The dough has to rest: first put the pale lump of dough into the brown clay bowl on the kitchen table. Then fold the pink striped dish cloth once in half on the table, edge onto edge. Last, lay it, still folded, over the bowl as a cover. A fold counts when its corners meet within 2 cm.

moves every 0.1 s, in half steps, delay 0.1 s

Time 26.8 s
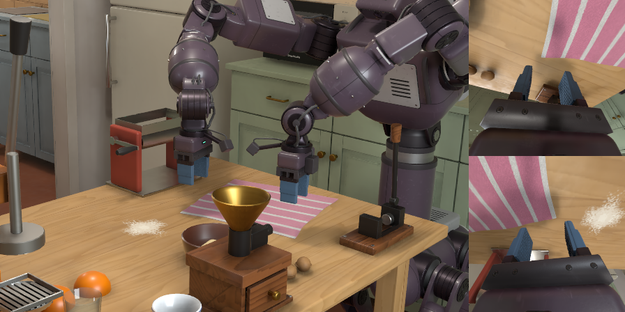C517 R475655683500600500454500411051e479569759 L536655652500600501546499589049e602553646

R489564498500500500491 L501564503500500500492e485542497
R491562499 L502562501500500500500e483540501
R491552499 L500552500e484534502
R496540499 L502542501e487528501
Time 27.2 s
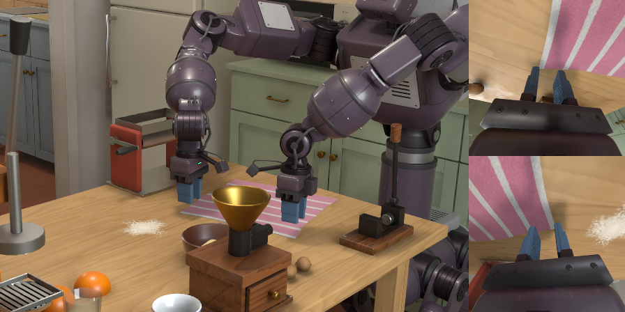C517 R473668683500600501454500411028e480577756 L537669653500600500546500589028e600563645

R497530501 L500530500
R498518499 L500518500
R500512500 L500510500500500500497
R502506501500500500497 L500506500500500500497
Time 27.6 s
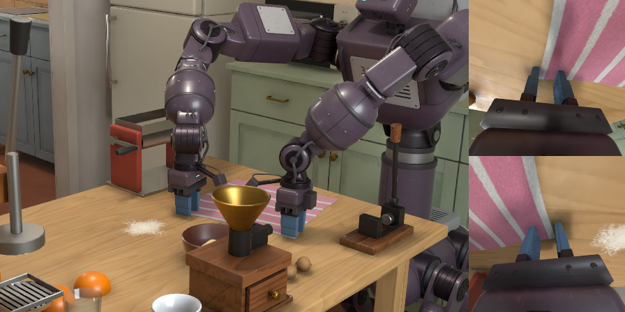C517 R472675683500600500454500411028e480582754 L537676653500600500546500589028e598568645

hold
hold
L498498499500500500497
hold
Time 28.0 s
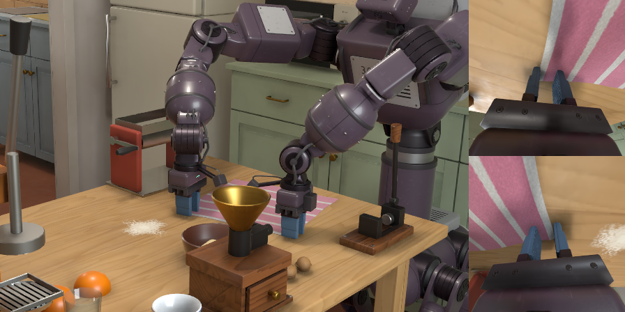C517 R472675683500600501454500411025e480582754 L537676653500600500546500589025e597569645

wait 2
L500502500
L500504500
L500506500
L500506500
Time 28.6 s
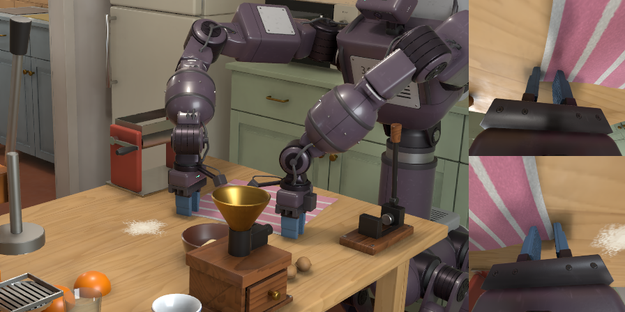C517 R472675683500600501454500411025e480582754 L537677653500600500546500589025e597569645

L500508500
hold
R502506501498500499494 L500506500500500500495
R502506504 L501506503
R504506505500500500490 L504506505500500500490
R503506507 L503506507
